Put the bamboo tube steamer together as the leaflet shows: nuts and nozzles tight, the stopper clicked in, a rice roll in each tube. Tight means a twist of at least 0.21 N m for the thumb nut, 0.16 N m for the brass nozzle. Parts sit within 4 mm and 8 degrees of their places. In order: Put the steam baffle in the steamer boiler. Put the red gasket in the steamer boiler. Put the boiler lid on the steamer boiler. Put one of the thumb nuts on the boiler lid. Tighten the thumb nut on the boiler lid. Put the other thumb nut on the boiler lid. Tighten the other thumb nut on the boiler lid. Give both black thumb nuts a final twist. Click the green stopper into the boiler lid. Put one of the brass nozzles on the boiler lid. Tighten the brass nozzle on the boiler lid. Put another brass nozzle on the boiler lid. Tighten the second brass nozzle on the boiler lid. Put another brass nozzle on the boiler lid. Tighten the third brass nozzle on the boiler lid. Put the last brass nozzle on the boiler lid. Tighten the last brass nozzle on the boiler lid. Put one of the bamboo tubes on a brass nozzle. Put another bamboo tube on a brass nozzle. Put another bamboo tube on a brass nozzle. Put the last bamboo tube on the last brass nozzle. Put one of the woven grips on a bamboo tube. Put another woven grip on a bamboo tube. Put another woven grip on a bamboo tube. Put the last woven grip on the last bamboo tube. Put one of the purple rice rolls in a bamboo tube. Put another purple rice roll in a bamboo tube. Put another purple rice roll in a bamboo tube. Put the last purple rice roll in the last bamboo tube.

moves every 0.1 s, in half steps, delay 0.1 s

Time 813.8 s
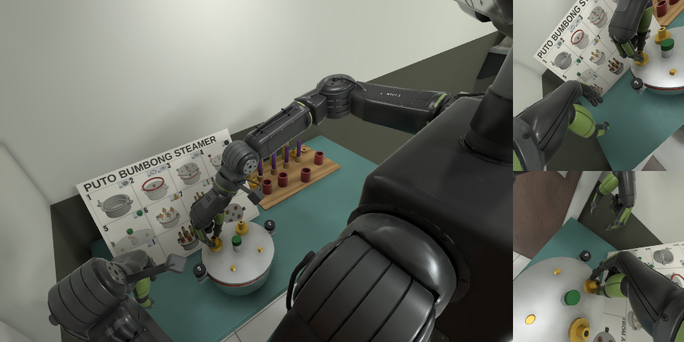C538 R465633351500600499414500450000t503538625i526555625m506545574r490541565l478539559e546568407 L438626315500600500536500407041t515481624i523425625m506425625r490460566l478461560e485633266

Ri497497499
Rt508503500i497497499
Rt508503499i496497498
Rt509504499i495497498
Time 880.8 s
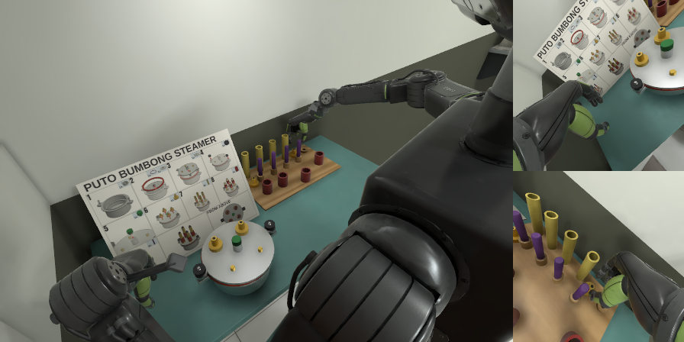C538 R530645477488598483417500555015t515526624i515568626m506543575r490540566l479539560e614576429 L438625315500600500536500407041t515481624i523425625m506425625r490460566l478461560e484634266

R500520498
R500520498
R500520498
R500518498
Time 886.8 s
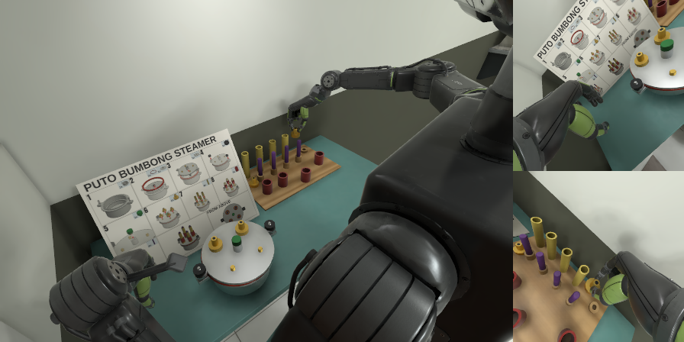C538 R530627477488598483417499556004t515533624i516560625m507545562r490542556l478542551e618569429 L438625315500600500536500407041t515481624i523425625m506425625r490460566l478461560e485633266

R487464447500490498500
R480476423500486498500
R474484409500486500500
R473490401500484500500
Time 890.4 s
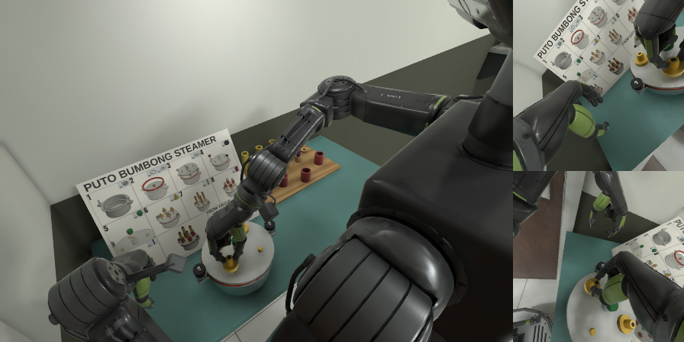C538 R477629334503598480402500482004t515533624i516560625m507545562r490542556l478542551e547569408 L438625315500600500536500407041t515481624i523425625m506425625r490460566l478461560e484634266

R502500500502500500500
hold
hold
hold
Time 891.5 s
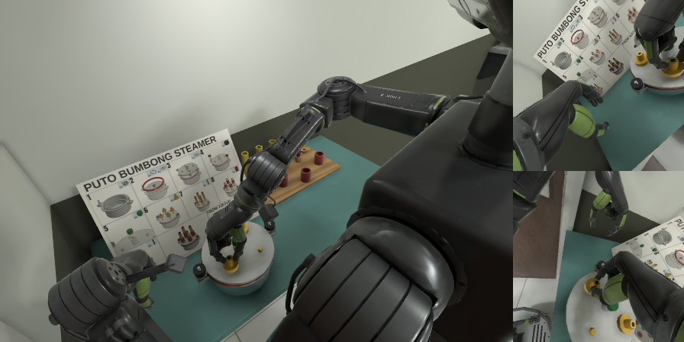C538 R477630335504598481402500482004t515533624i516560625m507545562r490542556l478542551e547569408 L438626315500600500536500407041t515481624i523425625m506425625r490460566l478461560e484634266

R508500502
R508500502
hold
hold
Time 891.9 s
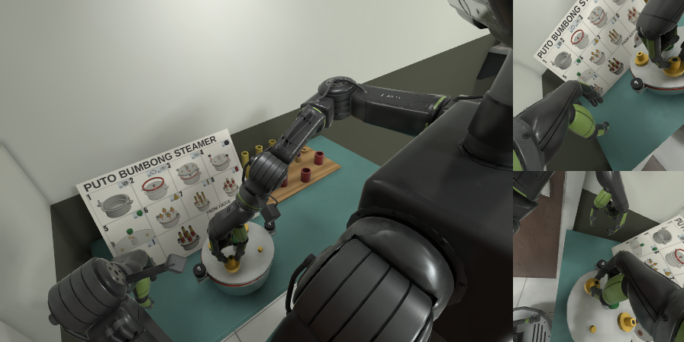C538 R478630335503598481402500482004t515533624i516560625m507545562r490542556l478542551e548569408 L438626315500600500536500407041t515481624i523425625m506425625r490460566l478461560e484634266

hold
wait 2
R500498498
hold
hold
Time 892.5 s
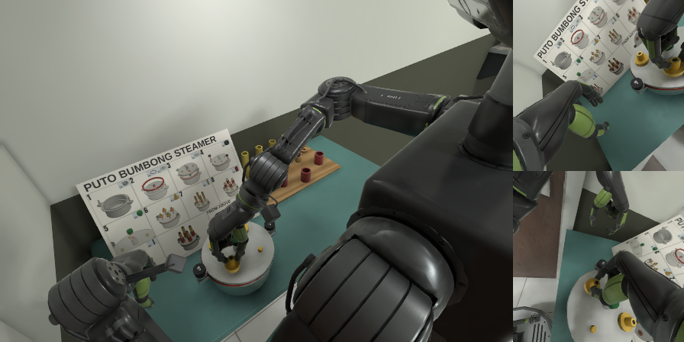C538 R478630335504598481402500482004t515533624i516560625m507545562r490542556l478542551e548570408 L438626315500600500536500407041t515481624i523425625m506425625r490460566l478461560e484634266

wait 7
R502498500
R502500500
hold
R502500500
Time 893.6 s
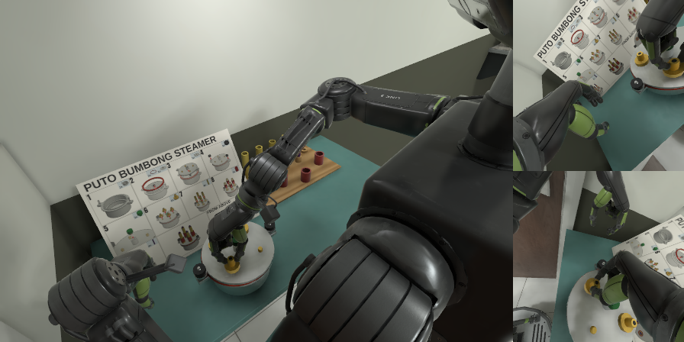C538 R477631335504598481402500482004t515533624i516560625m507545562r490542556l478542551e547570408 L438626315500600500536500407041t515481624i523425625m506425625r490460566l478461560e484634266

R502500500
R504502500
hold
R504500500
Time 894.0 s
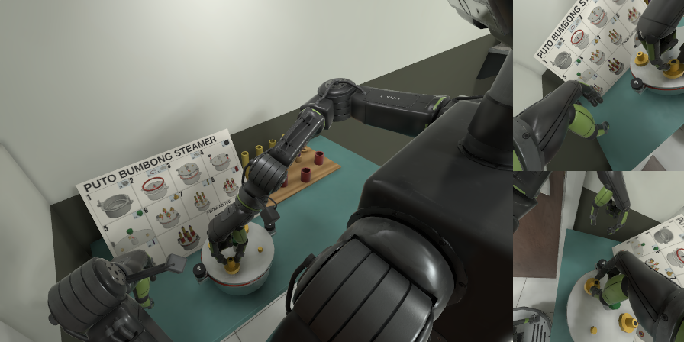C538 R477631335504598481402500482004t515533624i516560625m507545562r490542556l478542551e547570408 L438626315500600500536500407041t515481624i523425625m506425625r490460566l478461560e484634266

R502500500
R502502500
hold
R502500500
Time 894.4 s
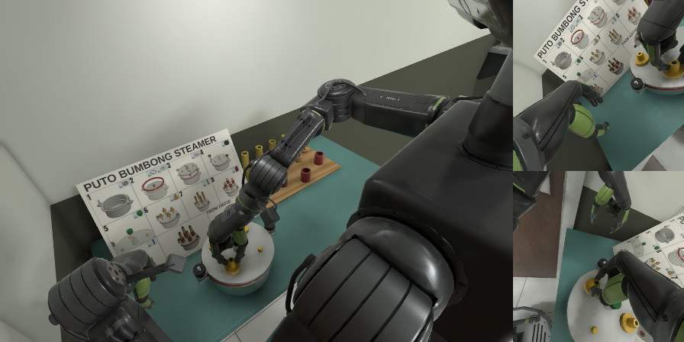C538 R477632335504598481402500482004t516533624i516560625m507545562r490542556l478542551e547571408 L438625315500600500536500407041t515481624i523425625m506425625r490460566l478461560e484634266

hold
R502498500
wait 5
Rt500509497i501492498r499501499
Rt500504499i501496499r500501500
Rt500499500i500501500r500499500
Rt500498500i500502500r500499500
Rt500497500i499504500
Ri500503500
Ri500501500
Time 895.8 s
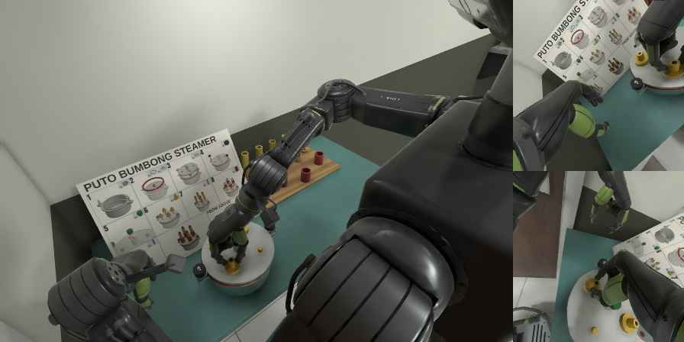C538 R477632335504598481402500482008t515530624i516562625m507544562r490542556l478542551e547571408 L438626315500600500536500407041t515481624i523425625m506425625r490460566l478461560e484634266

Rt500498500i500501500m500499504r500499502l500499503
Ri500502500m500498507r500499506
Rm500498506r500499505l501498506
Rm499500507l500499503
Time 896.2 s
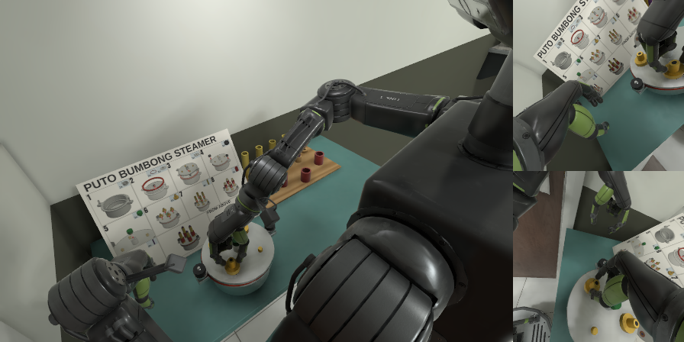C538 R477632335504598481402500482011t515528624i516565625m507543567r490541560l478541553e547571408 L438625315500600500536500407041t515481624i523425625m506425625r490460566l478461560e484634266

Rt500499501r500500502
Ri500501501r500500502l500500502
Rm500501502
Ri499500500r500500502
R504498500504498502500r500500502l501500502
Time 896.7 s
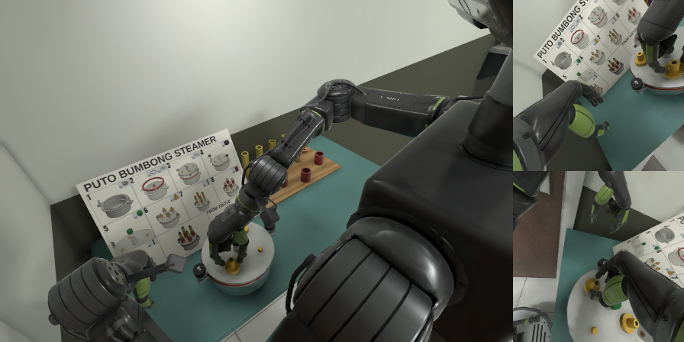C538 R477632335504598481402500482013t515527625i516567626m506543573r490540563l478540557e547571408 L438626315500600500536500407041t515481624i523425625m506425625r490460566l478461560e484634266

R504498498508496502500m500500501r500500502
R504496498510494504500r500500502
R504496498512494503500
R504498496514494503500e489500488
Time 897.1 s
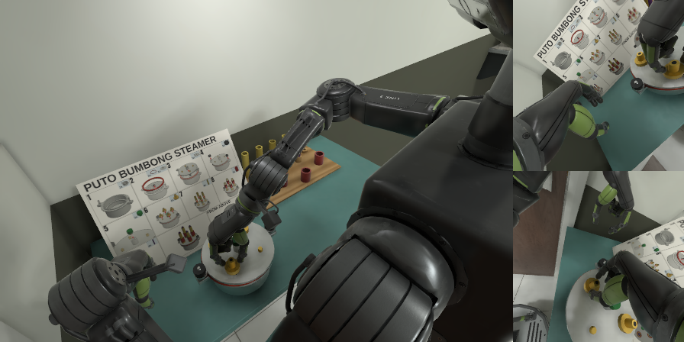C538 R477632335503599485402500480013t515527625i515567625m506543574r490540565l479540559e546570407 L438626315500600500536500407041t515481624i523425625m506425625r490460566l478461560e484634266

R504498496514494503500
R504498498512494503500e494510492
R504498498510494504500
R504496498506496502500e498516496
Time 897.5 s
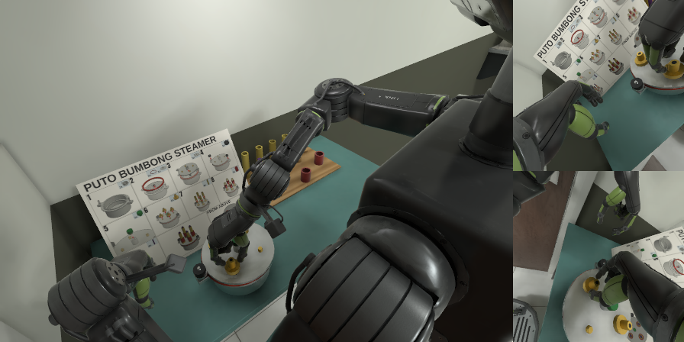C538 R478632335501600495403500475013t515527625i515567625m506543574r490540566l479540559e545570405 L438626315500600500536500407041t515481624i523425625m506425625r490460566l478461560e484634266

R502496500504498502500
hold
hold
hold
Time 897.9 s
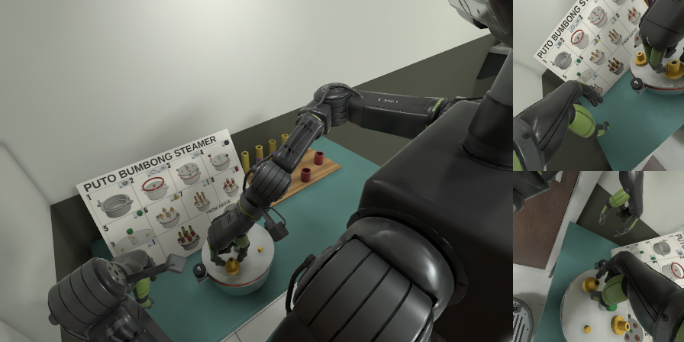C538 R478632335500600499404499473013t515527625i515567625m506543574r490540566l479540559e544572405 L438625315500600500536500407041t515481624i523425625m506425625r490460566l478461560e484634266

hold
R504498498e500512498
R504500496
hold
R504498498e500508498
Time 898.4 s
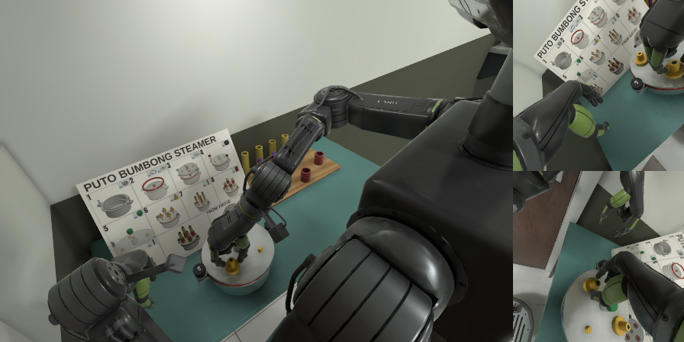C538 R478632334500600499404499473013t515527625i515567625m506543574r490540566l479540559e545574405 L438625315500600500536500407041t515481624i523425625m506425625r490460566l478461560e484634266

hold
hold
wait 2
Rt500506499i500496500
hold
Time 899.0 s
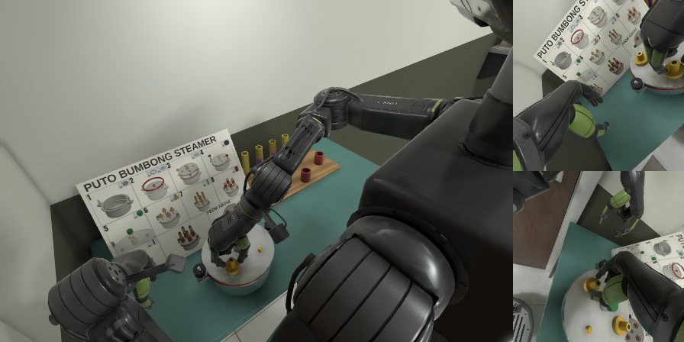C538 R478632334500600499404499473013t515527625i515567625m506543574r490540566l479540559e545575405 L438626315500600500536500407041t515481624i523425625m506425625r490460566l478461560e484634266

Rt500506500i500496500
Rt500504500i501495500
Rt500503500
Rt500501500i500499500
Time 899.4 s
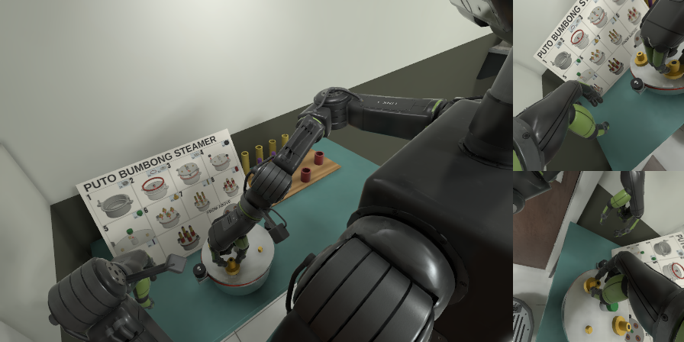C538 R478632334500600499404499473005t515533625i515562626m506543574r490540566l479540559e545575405 L438626315500600500536500407041t515481624i523425625m506425625r490460566l478461560e484634266

Rt500505498i500496498m500500499r500500499
Rt501509497i501492497m500500497r500500497l500500498
Rt501512496i502489496
Rm500500497r500500497l501500497
Rm500500497r500500497
Ri501490497m500500497r500500497l501500498
Rm500500497r500500497l500500498
hold
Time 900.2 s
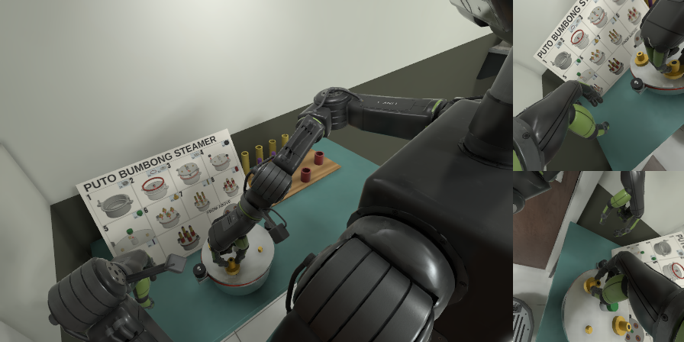C538 R478632334500600499404499473003t515534624i516561625m506544569r490540561l479540556e545575405 L438626315500600500536500407041t515481624i523425625m506425625r490460566l478461560e484634266

Rm500500497r500500497l500500498
hold
Rm500500497r500501498l500501498
hold
Rm500501498r499501499l500501498
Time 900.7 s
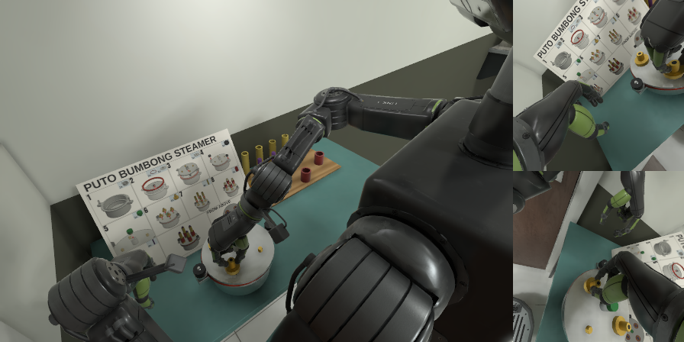C538 R478632334500600499404499473003t515534624i515561625m506544565r490541558l479540552e545575405 L438626315500600500536500407041t515481624i523425625m506425625r490460566l478461560e484634266

hold
Rm500501498r500501499l500501499
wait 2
Rt501506498i501495498m500500502r500499501l500499501
Rt500496500i500504500m500500503r500499502l500499502
Rt498495500i501505500m500500504r500499503
Rt494497500i505503500r500500503l501500502
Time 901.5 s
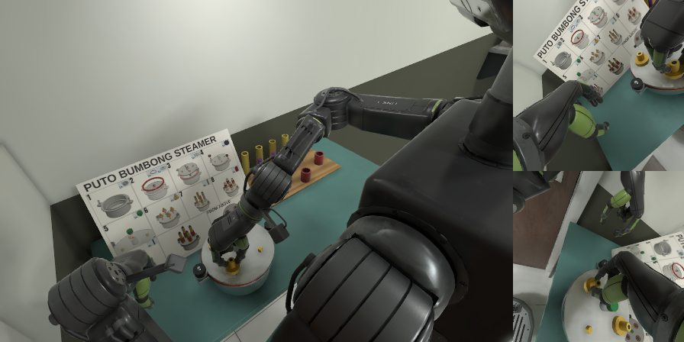C538 R478632334500600499404499473005t515533624i516562625m507545564r490541558l478541552e545575405 L438626315500600500536500407041t515481624i523425625m506425625r490460566l478461560e484634266

Rt490501500i510499500m500500502
Rt488505500i511495500m500500502r500500502l501500502
Rt492507500i508494500
Rt499509500i501492499r500499502
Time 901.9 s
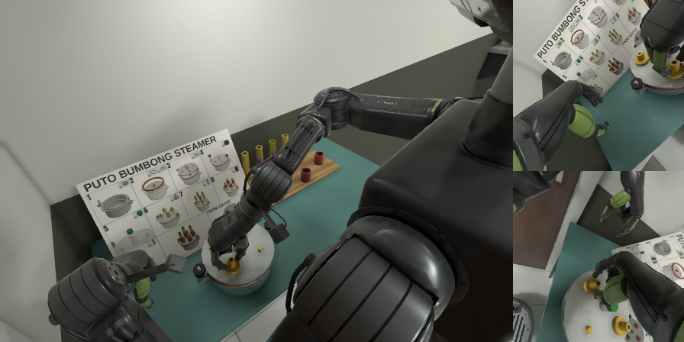C538 R478632334500600499404499473007t506532624i525563625m507545567r490541561l479541554e545574405 L438626315500600500536500407041t515481624i523425625m506425625r490460566l478461560e484634266

Rt507511499i496489498m500500501
Rt510512498i494487497l500499501
Rt511508499i496493498m500500501
hold
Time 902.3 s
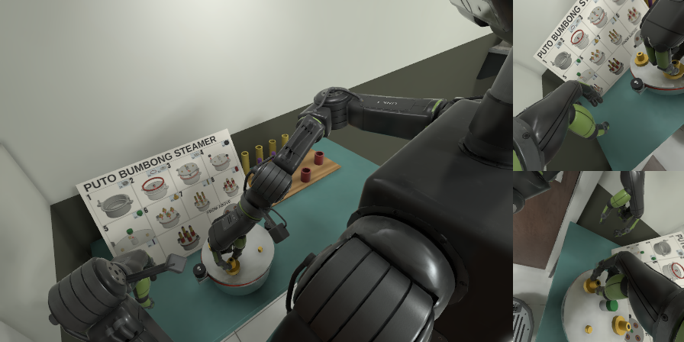C538 R478632334500600499404499473000t504538624i525555625m506545569r491540562l479540555e545574405 L438625315500600500536500407041t515481624i523425625m506425625r490460566l478461560e484634266

Rt511508498i496493497
Rt512509497i496493496m500500501
Ri495493496
Rt512511496r500500501
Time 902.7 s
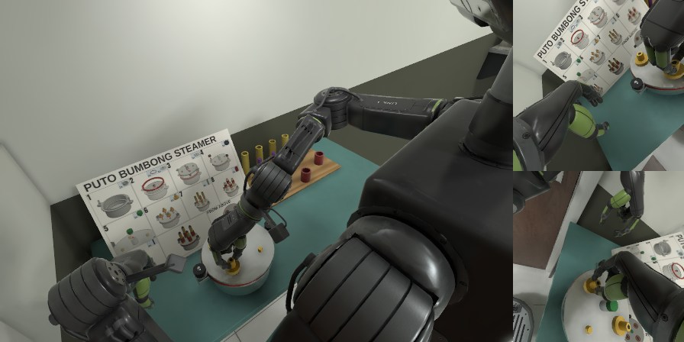C538 R478632334500600499404499473000t506537624i523557625m506545569r491540562l479540556e545574405 L438626315500600500536500407041t515481624i523425625m506425625r490460566l478461560e484634266

Rt512512496i496491496
hold
Rt510513495
Rt506499499i499502500
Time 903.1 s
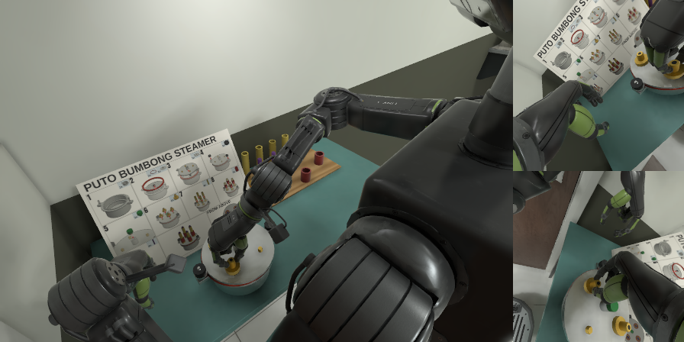C538 R478632334500600499404499473003t511534624i517560625m506545570r491540563l479540556e545575405 L438626315500600500536500407041t515481624i523425625m506425625r490460566l478461560e484634266

Rt505496499i499505500
Rt503496500i499505500
Rt497497500i502503500
Rt491500500i508500500
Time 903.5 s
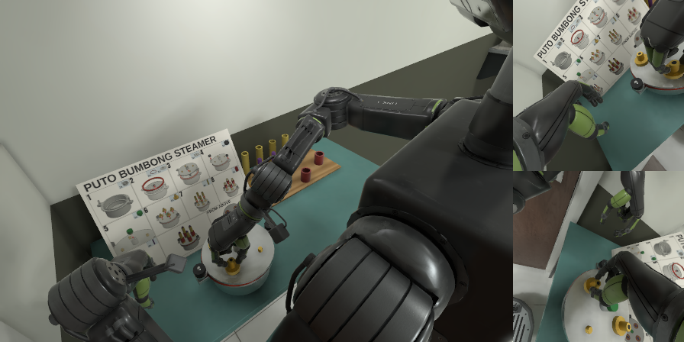C538 R478632334500600499404499473009t517531624i515564625m507545570r491540563l479540556e545575405 L438625315500600500536500407041t515481624i523425625m506425625r490460566l478461560e484634266

Rt487504500i512496500
Rt488506500i511494500
Rt495508500i504493500
Rt504510499i498490498
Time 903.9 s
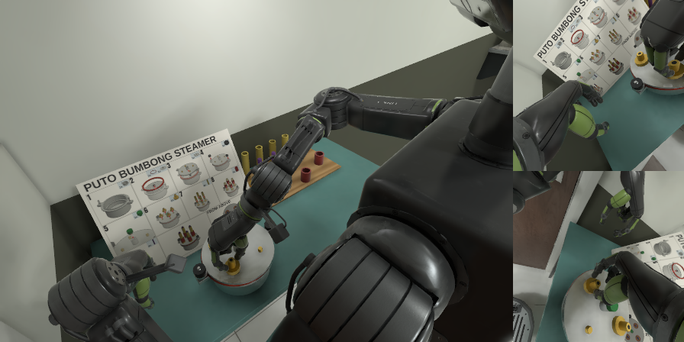C538 R478632334500600499404499473006t504533624i527562625m506545570r491540563l479540556e545575405 L438626315500600500536500407041t515481624i523425625m506425625r490460566l478461560e484634266

Rt509513498i494488496
Rt511509499i495491497
R502498500t510507499i496494498
hold
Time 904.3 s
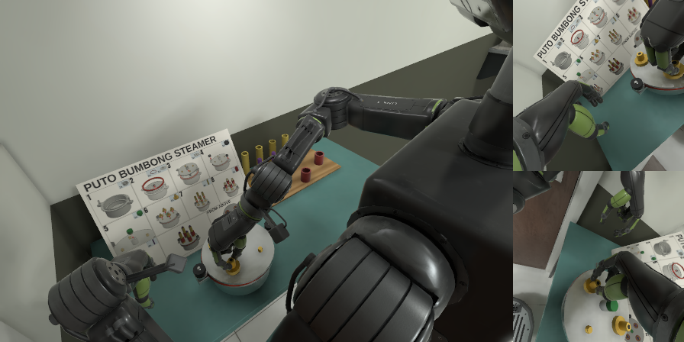C538 R478632334500600499404499473000t505540624i525555624m506545570r491540563l479540556e545575405 L438626315500600500536500407041t515481624i523425625m506425625r490460566l478461560e484634266

Rt510507498i496493497
Rt510508497
Rt510509496i496492496
Rt510510496i496492496
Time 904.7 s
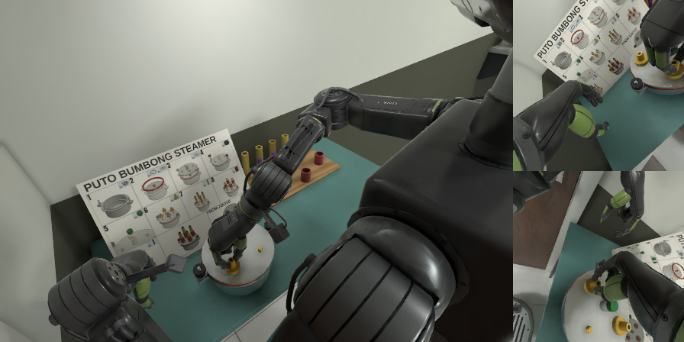C538 R478632334500600499404499473000t508537624i522557625m506545570r491540563l479540556e545575405 L438625315500600500536500407041t515481624i523425625m506425625r490460566l478461560e484634266

Rt509511496
Rt508512496
Rt503499500i498502501
Rt502496500i498505501
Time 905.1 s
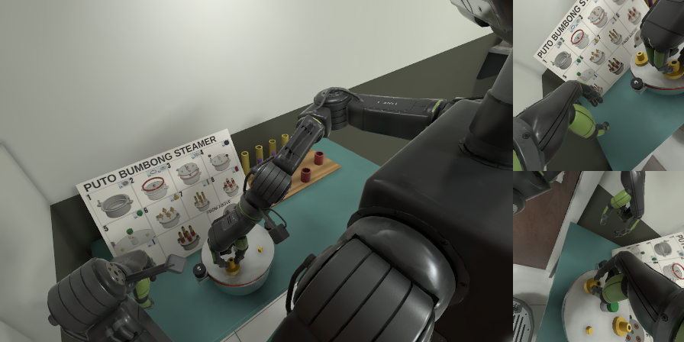C538 R478632334500600499404499473002t515536624i517559624m506545570r491540563l479540556e545575405 L438626315500600500536500407041t515481624i523425625m506425625r490460566l478461560e484634266

Rt501494500i498506500
Rt498495500i500504500
Rt493498500i506502500
Rt488503500i511498500
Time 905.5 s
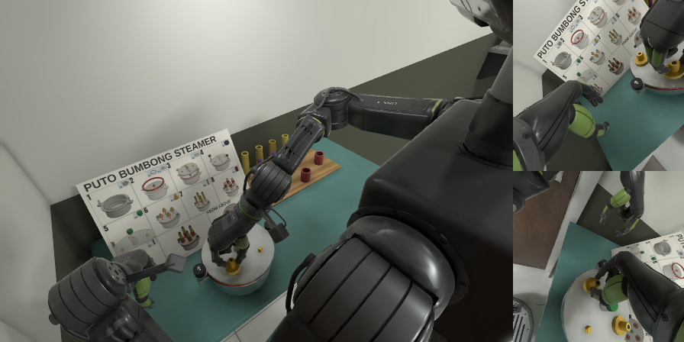C538 R478632335500600499404499473010t516530624i516565625m507545570r491540563l479540556e545575405 L438625315500600500536500407041t515481624i523425625m506425625r490460566l478461560e484634266

R504498498t487506500i512495500
Rt492507499i507493499
Rt500509499i500491498
Rt508512499i495488497
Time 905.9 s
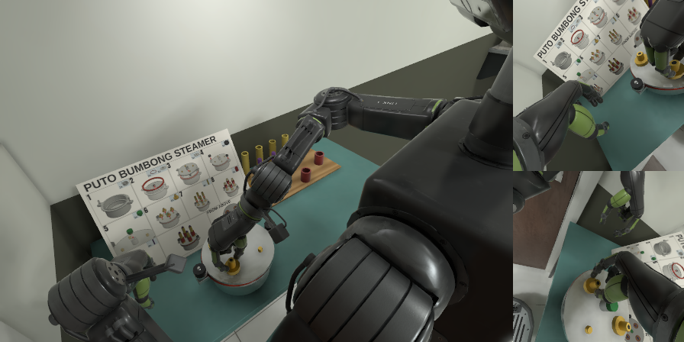C538 R478632334500600499404499473003t503535624i528561625m506545570r491540563l479540556e545575405 L438626315500600500536500407041t515481624i523425625m506425625r490460566l478461560e484634266

Rt510512498i494488496
Rt511508499i496493498
hold
Rt511508498i496493497
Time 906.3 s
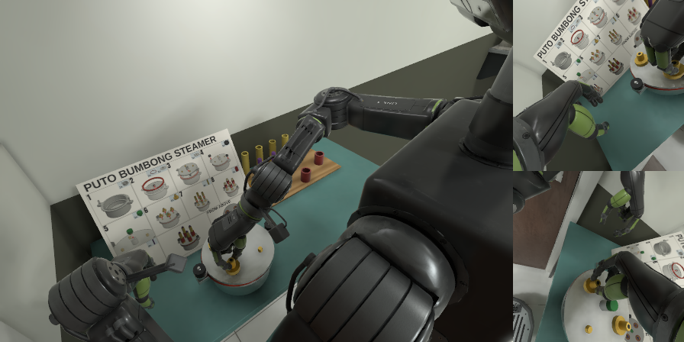C538 R478632334500600499404499473000t505539624i525556624m506545570r491540563l479540556e545575405 L438625315500600500536500407041t515481624i523425625m506425625r490460566l478461560e484634266

Rt512508497i496493496
Rt512509496i495492496
Rt512510496i495492496
Rt512511496
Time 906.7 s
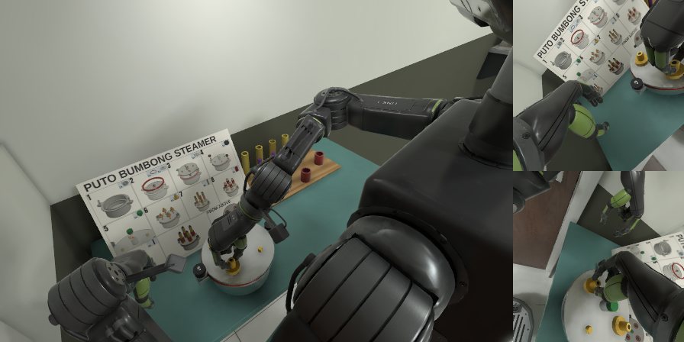C538 R478632334500600499404499473000t507536624i522558624m506545570r491540563l479540556e545575405 L438626315500600500536500407041t515481624i523425625m506425625r490460566l478461560e484634266

Rt512513496i498490497
hold
Rt505499500i498503500
Rt503496500i498505500
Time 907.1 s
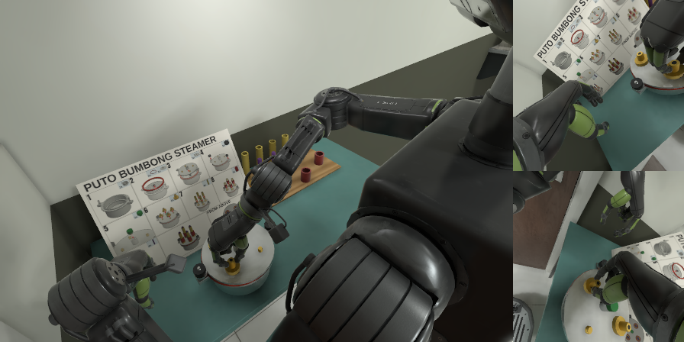C538 R478632334500600499404499473004t513534624i517560625m506545570r491540563l479540556e545575405 L438626315500600500536500407041t515481624i523425625m506425625r490460566l478461560e484634266

Rt502496500i499505500
Rt496497500i503503500
Rt490501500i509499500
Rt487505500i512495500
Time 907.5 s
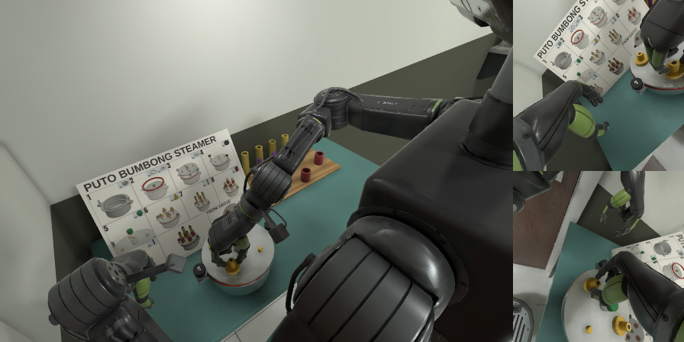C538 R478632334500600499404499473010t515530624i516565625m507545570r491540563l479540556e545575405 L438625315500600500536500407041t515481624i523425625m506425625r490460566l478461560e484634266

Rt490507500i510494500
Rt497508499i503493499
Rt505511499i497490498
Rt510512498i494488496
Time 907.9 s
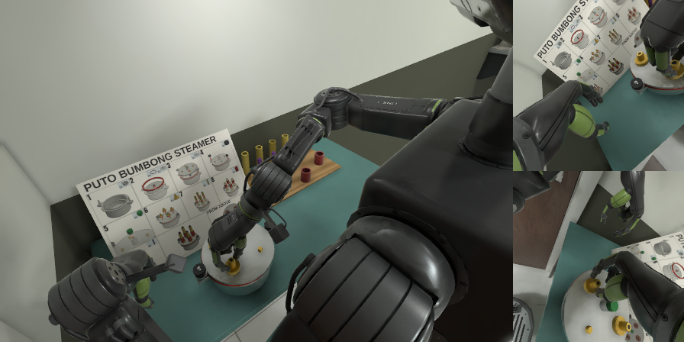C538 R478632334500600499404499473001t502536624i528559625m506545570r491540563l479540556e545575405 L438626315500600500536500407041t515481624i523425625m506425625r490460566l478461560e484634266

Rt511508499i495492498
hold
Rt510506498
Rt510507498i496493497
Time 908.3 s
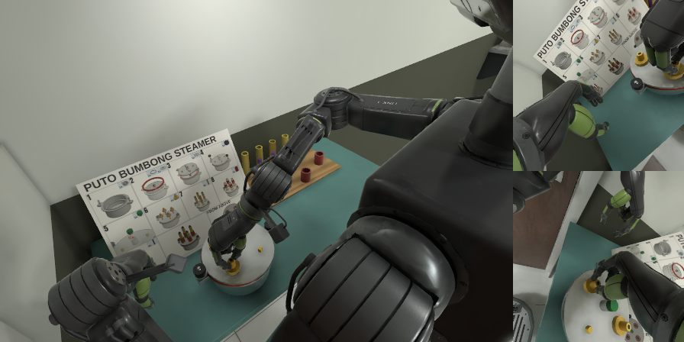C538 R478632334500600499404499473000t506540624i524556625m506545570r491540563l479540556e545575405 L438625315500600500536500407041t515481624i523425625m506425625r490460566l478461560e484634266

Rt511507497i496492496
Rt511508497i496492496
Rt511509496i497491496
Rt510511496i497490496
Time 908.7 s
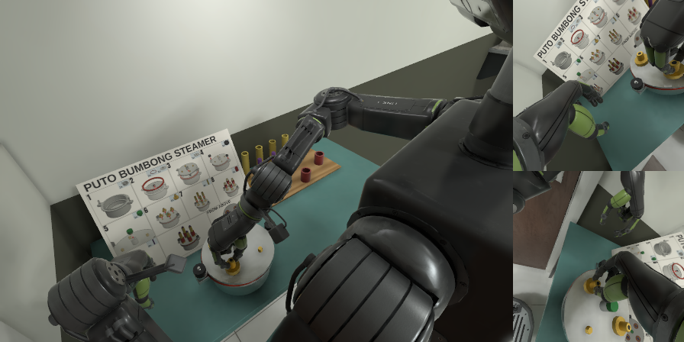C538 R478632334500600499404499473000t509537624i520558625m506545570r491540563l479540556e545575405 L438626315500600500536500407041t515481624i523425625m506425625r490460566l478461560e484634266

hold
Rt504498500i498502500
Rt503495500i499505500
Rt502494500i499506500
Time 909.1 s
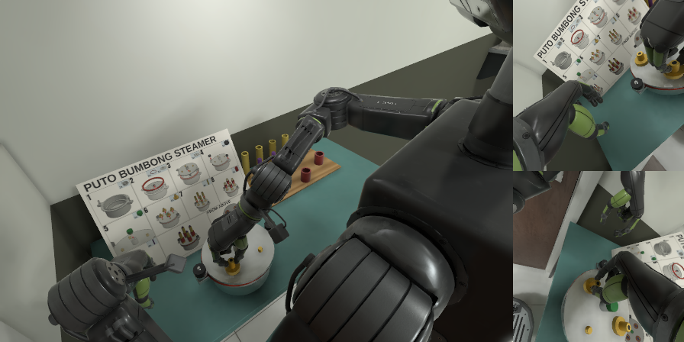C538 R478632334500600499404499473002t514536624i516560625m507545570r491540563l479540556e545575405 L438626315500600500536500407041t515481624i523425625m506425625r490460566l478461560e484634266

Rt498495500i502504500
Rt492499500i507501500
R502498500t487503500i511496500
Rt487506500i511494500
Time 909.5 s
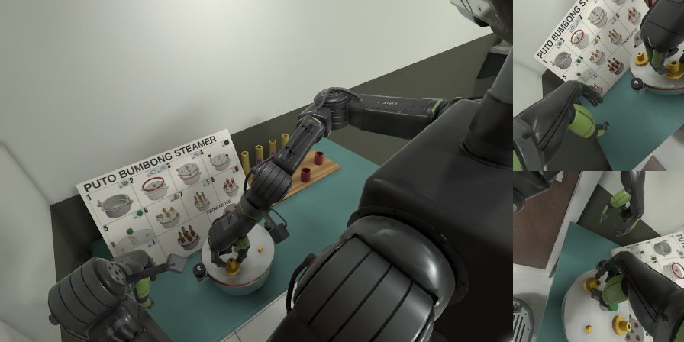C538 R478632334500600499404499473011t513530624i518566625m507545570r491540563l479540556e545575405 L438625315500600500536500407041t515481624i523425625m506425625r490460566l478461560e484634266

Rt494507500i506493500
Rt502510499i499491498
Rt509512499i495488497
Rt510512498i494488496
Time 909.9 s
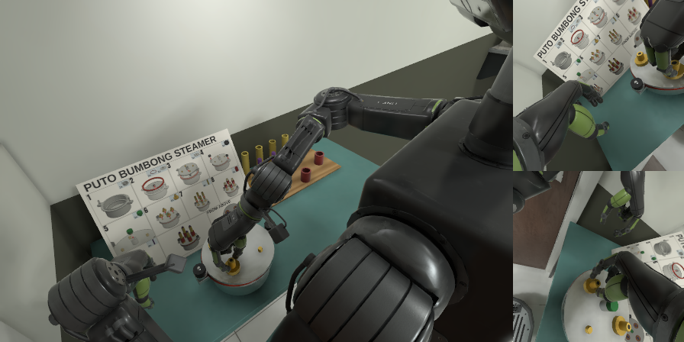C538 R478632334500600499404499473000t503537624i528558625m506545570r491540563l479540556e545575405 L438626315500600500536500407041t515481624i523425625m506425625r490460566l478461560e484634266

Rt510506499i496493498
Rt510505499
Rt511506498i497494497
Ri496493496
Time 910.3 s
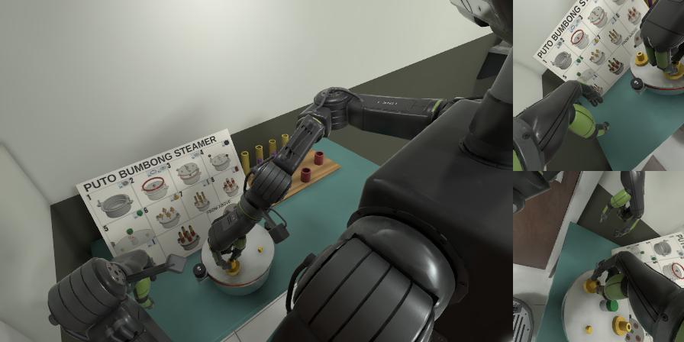C538 R478632334500600499404499473000t506540624i524556625m506545570r491540563l479540556e545575405 L438626315500600500536500407041t515481624i523425625m506425625r490460566l478461560e484634266

Rt511507497i495492496
Rt511508497
Rt511509496i496490496
hold
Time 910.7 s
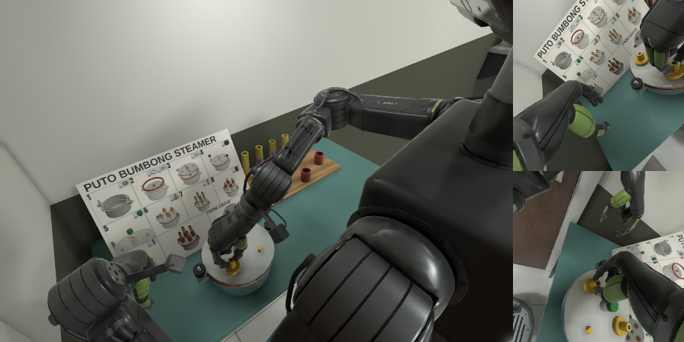C538 R478632334500600499404499473000t509537624i519559625m506545570r491540563l479540556e545575405 L438626315500600500536500407041t515481624i523425625m506425625r490460566l478461560e484634266

Rt509511496
Rt504496500i500504500
Rt502493500i499506500
Rt500494500i500505500
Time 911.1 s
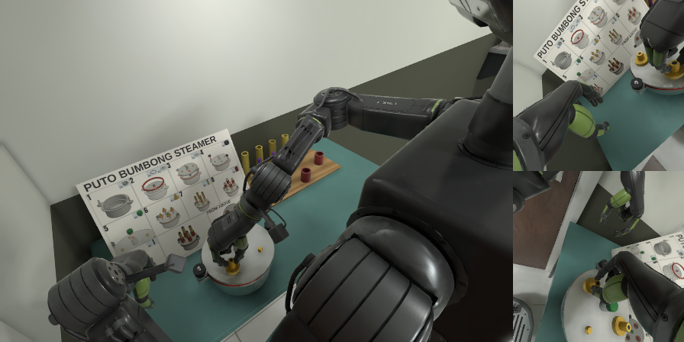C538 R478633334500600499404499473002t515536624i516561625m507545570r491540563l479540556e545575405 L438626315500600500536500407041t515481624i523425625m506425625r490460566l478461560e484634266

Rt494497500i504503500
Rt489502500i510499500
Rt487505500i512495500
Rt491507500i509493500
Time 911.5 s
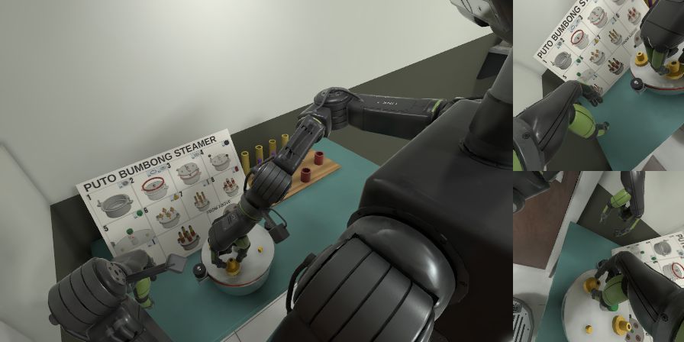C538 R478632334500600499404499473010t511530624i520565625m506545570r491540563l479540556e545575405 L438625315500600500536500407041t515481624i523425625m506425625r490460566l478461560e484634266

Rt499508500i502492499
Rt506511499i496489497
Rt510512498i494488496
Rt510507499i495493498
